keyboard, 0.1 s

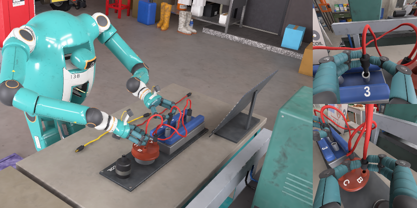R 40 779 1229, 88 42 21, 26 -8 -96, 11, tips 0 -16 130, 12 12 130, -12 12 131. L 140 766 1393, 75 30 -59, -64 10 -76, 14, tips 0 17 129, 12 -13 131, -12 -14 130. Base. Camera 922, 4 45 89, 100 -10 0

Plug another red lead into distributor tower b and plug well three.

R> f3 x11 L> f4 w1 l1 x14
